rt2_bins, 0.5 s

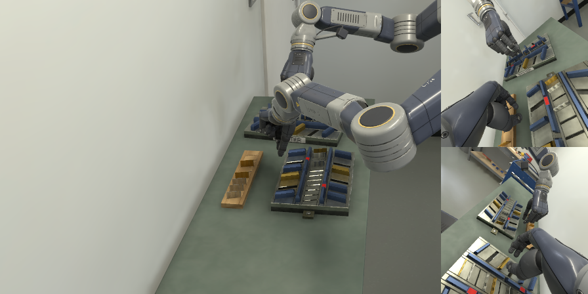R 518 -168 103, 0 0 -100, 9 100 0, 16, tips 15 31 125, 24 62 125, 6 62 125, -10 40 66, -22 39 60. L 549 29 70, 15 -4 -99, -34 93 -10, 2, tips 15 -34 125, 16 -59 126, 7 -44 71, -10 -41 63, -22 -40 56. Base. Camera 305 1344 759, 26 -85 -45, -97 -25 -8

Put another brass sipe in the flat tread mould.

0 128 128 128 128 128 128 213 128 128 128 128 128 128 128 128 128 128 128 128 128 128 128 189 128 123 132 128 119 249 128 128 128 128 128 128 128 128 129 128 129 129 129 128 131 128 128 128
